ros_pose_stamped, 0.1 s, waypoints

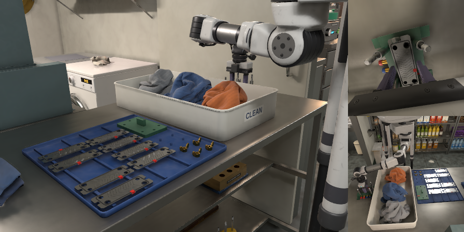R 492 -547 57, 0 0 -100, -94 33 0, 56. Base. Camera 205 821 403, 39 -86 -33, -91 -40 -3
pose: {position: {x: 0.4924, y: -0.5475, z: 0.0574}, orientation: {x: -0.577, y: 0.817, z: 0.000, w: 0.003}}
gripper: {position: 0.0559}
base: {forward: 0.0000, left: 0.0000, turn_left: 0.000}

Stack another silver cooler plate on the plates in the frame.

pose: {position: {x: 0.4930, y: -0.5407, z: 0.0986}, orientation: {x: -0.577, y: 0.817, z: -0.001, w: 0.002}}
base: {forward: 0.0003, left: 0.0005, turn_left: 0.001}
